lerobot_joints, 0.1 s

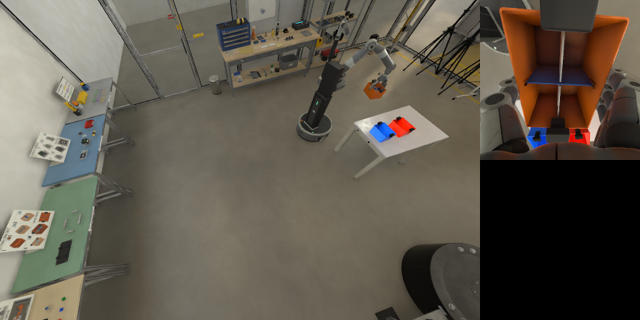R joints 30 24 -14 106 -8 60 -44, 449 -343 1018, 1 0 -100, 94 -35 0, 138, tips 0 -81 176, 30 80 178, 0 80 178, -30 80 178. Torso joints 786. Base. Camera -1963 -1353 2584, 15 48 -86, 90 -43 -9
{"j1.pos": 29.8, "j2.pos": 23.5, "j3.pos": -14.3, "j4.pos": 106.2, "j5.pos": -8.3, "j6.pos": 59.6, "j7.pos": -43.6, "grip.pos": 90, "thumb_x.pos": 0.0, "thumb_y.pos": -81.0, "thumb_z.pos": 176.4, "index_x.pos": 30.3, "index_y.pos": 80.4, "index_z.pos": 178.3, "middle_x.pos": 0.0, "middle_y.pos": 80.0, "middle_z.pos": 178.1, "ring_x.pos": -30.3, "ring_y.pos": 80.0, "ring_z.pos": 178.3, "t1.pos": 785.6, "forward.pos": 0.0, "left.pos": 0.0, "turn_left.pos": 0.0}

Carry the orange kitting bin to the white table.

{"j1.pos": 29.8, "j2.pos": 23.5, "j3.pos": -14.3, "j4.pos": 106.1, "j5.pos": -8.4, "j6.pos": 59.9, "j7.pos": -43.6, "grip.pos": 81, "thumb_x.pos": 0.0, "thumb_y.pos": -51.4, "thumb_z.pos": 180.7, "index_x.pos": 30.3, "index_y.pos": 63.3, "index_z.pos": 181.3, "middle_x.pos": 0.0, "middle_y.pos": 57.0, "middle_z.pos": 181.9, "ring_x.pos": -30.3, "ring_y.pos": 62.8, "ring_z.pos": 181.4, "t1.pos": 785.7, "forward.pos": 63.6, "left.pos": -1.6, "turn_left.pos": -3.1}
